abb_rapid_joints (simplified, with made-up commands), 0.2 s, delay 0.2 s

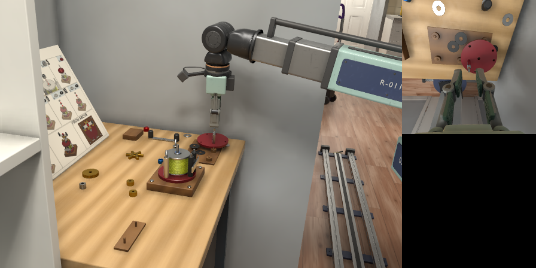R joints 19 97 76 64 -5 -96 -20, 611 -213 98, -1 -8 -100, 0 -100 8, 26. Torso joints 620. Base. Camera 557 847 466, 8 -93 -36, -99 -10 4
MoveAbsJ [19.1,97.2,76.0,64.1,-4.5,-96.0,-19.9], v10, fine, tool0;
g_MoveTo 25.9;
Set_torso [620.1];
Set_base [0.0,0.0,0.0];

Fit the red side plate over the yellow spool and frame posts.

MoveAbsJ [19.4,95.1,74.1,62.3,-4.2,-93.5,-20.5], v80, fine, tool0;
Set_base [0.0,-0.2,0.0];
